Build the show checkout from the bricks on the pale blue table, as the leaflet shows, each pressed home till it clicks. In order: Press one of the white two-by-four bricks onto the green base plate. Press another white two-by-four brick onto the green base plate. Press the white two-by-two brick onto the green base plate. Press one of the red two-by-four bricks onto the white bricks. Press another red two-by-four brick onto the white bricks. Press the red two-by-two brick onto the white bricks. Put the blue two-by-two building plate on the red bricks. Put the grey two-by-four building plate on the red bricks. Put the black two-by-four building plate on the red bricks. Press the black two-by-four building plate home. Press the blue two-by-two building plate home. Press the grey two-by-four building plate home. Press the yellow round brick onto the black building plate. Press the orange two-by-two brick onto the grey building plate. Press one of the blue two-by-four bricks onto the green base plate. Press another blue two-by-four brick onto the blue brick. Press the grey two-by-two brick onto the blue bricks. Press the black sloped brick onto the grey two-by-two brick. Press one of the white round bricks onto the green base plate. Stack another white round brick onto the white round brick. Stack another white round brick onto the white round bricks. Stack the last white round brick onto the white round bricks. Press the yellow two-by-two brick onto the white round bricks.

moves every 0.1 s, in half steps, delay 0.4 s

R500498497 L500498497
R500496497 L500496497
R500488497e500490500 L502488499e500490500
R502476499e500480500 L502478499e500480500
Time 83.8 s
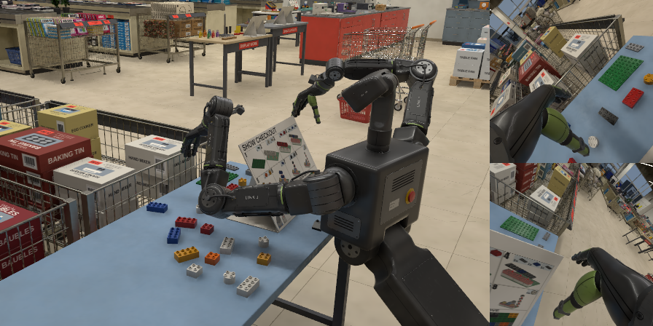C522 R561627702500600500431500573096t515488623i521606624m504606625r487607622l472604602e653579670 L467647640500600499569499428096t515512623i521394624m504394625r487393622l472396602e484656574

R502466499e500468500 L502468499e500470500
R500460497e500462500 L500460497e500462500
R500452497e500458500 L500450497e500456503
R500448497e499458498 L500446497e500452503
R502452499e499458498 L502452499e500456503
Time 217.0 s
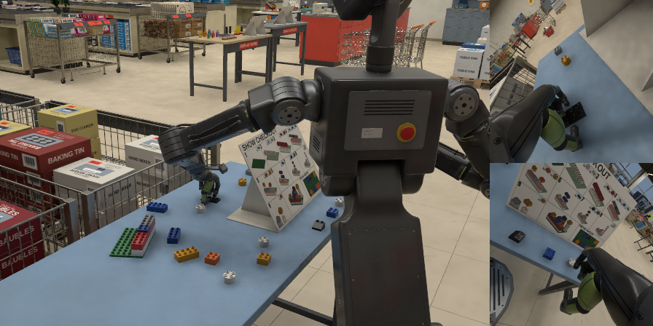C522 R603666624500600500422500563026t516518606i516576608m506543574r490540567l479539560e685637571 L474693651499600500462500407027t517482607i516424608m506457574r490460567l479461560e458611562

L502502499
Li501511500
Lt500500499i501502499
Lt499499498i501506497m500500498r500500498l500499498
Lt500494496i502511494m500500497r500500497l500500497
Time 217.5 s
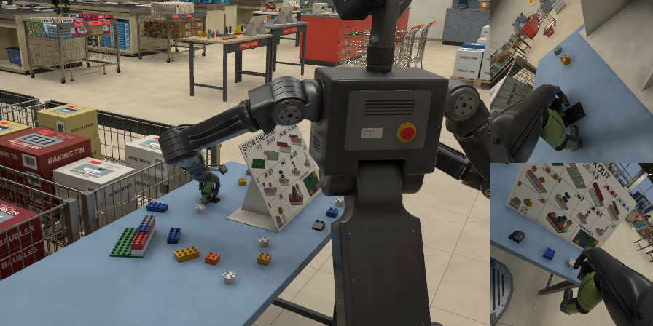C522 R603666624500600500422500563026t516518606i516576608m506543574r490540567l479539560e685637571 L474693651499600501462500407016t517475607i517432608m506457574r490460567l479461560e458611562

Lt501491496i502512494m500500497r500500497l501500497
L500496497t501488496i502514495m500500497r500500497l501500497
L502472496m500500497r500500497
L499446493500502500500t501488495m500500497r500500497l500500498
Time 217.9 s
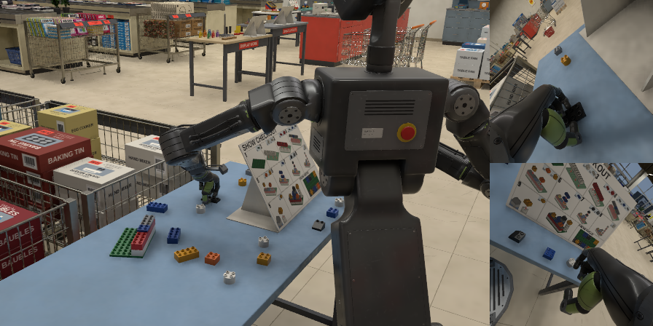C522 R603666624500600500422500563026t516518606i516576608m506543574r490540567l479539560e685637571 L474693652499600500462500407016t517476606i517433607m506457573r490460565l479461559e458611562

L488434474500506500500i503514493m500500497r500500497l500500498
L477438447500514500500
L460456419500526500500m500500497r500499497l500499498
L449476398500538500500
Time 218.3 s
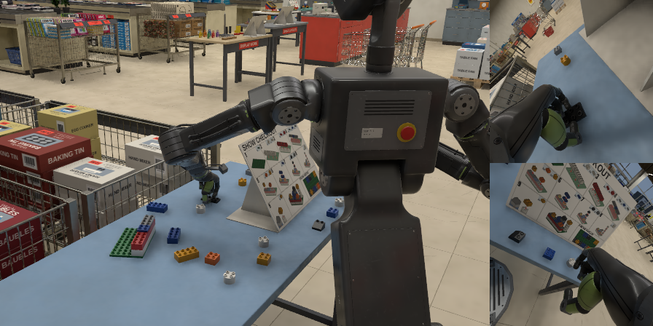C522 R603666624500600499422500563026t516518606i516576608m506543574r490540567l479539560e685637571 L474688651499600500462500408016t517476607i517434608m506457569r490460561l479461555e456608560

L446484390499544498500m500500497l500499498
L447486389499546498500m500499498r499499499
L446484388500544500500
L442484386500544500500
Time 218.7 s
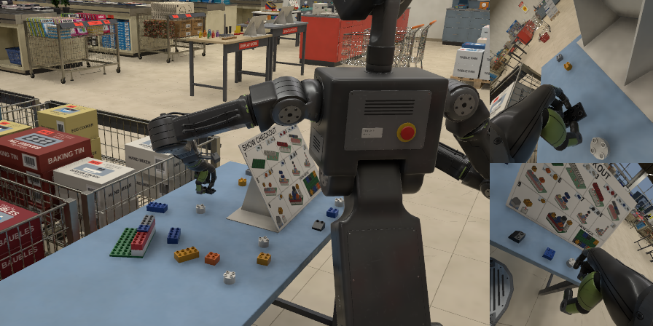C522 R603666624500600500422500563026t516518606i516576608m506543574r490540567l479539560e685637571 L467679638499600500450499414016t518475607i518434608m506457566r491460558l479460553e450595549

L444486389500544500500m500499499r500499499l500499499
L446488388499544498500
L443488384497546500500
L445488386498546501500r500498499
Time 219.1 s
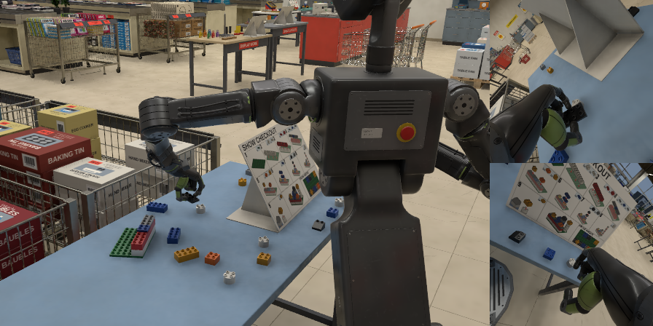C522 R603666624500600500422500563026t516518606i516576608m506543574r490540567l479539560e685637571 L454675611498600501422499438016t518475607i518434608m506456563r490459557l478459551e448580542

L445488386500544500500
L444490389499544498500
L449494395497542500500
L455502406498538501500
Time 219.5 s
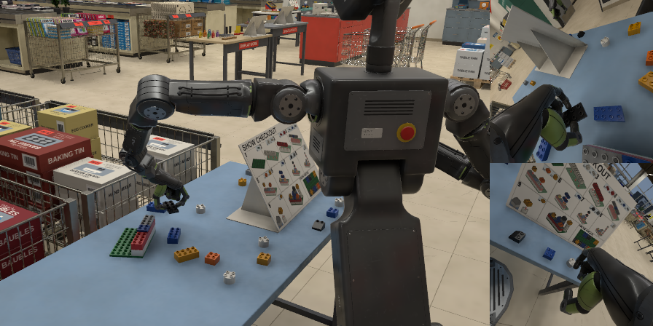C522 R603666624500600500422500563026t516518606i516576608m506543574r490540567l479539560e685637571 L444673590499600501407499463016t518475607i518434608m506455562r490458556l478458551e448570541

L469518430498530501500
L484530459498522501500
L495522484
L500506497498504501500
